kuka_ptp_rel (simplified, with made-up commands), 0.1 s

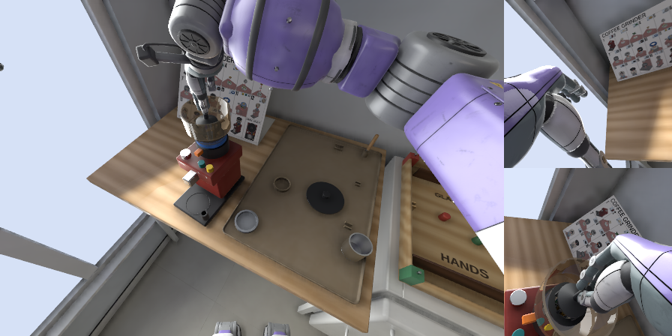R joints 94 7 -80 89 55 -81 61, 481 124 307, 0 0 -100, 94 34 0, 2, tips 15 39 124, 24 53 125, 7 57 125, -10 43 56. L joints 81 102 -50 113 93 -70 14, 353 449 425, 11 0 -99, -99 0 -11, 96, tips 15 12 123, 21 -106 124, 4 -106 125, -13 -107 122. Torso joints 542. Base. Head 1 51. Camera 76 2 580, 63 1 -78, 2 -100 0

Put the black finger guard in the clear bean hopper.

R: PTP_REL {A1 -0.05, A2 0.16, A3 -0.37, A4 0.73, A5 -0.87, A6 -0.06, A7 0.52}
R: GRIP(0.0)
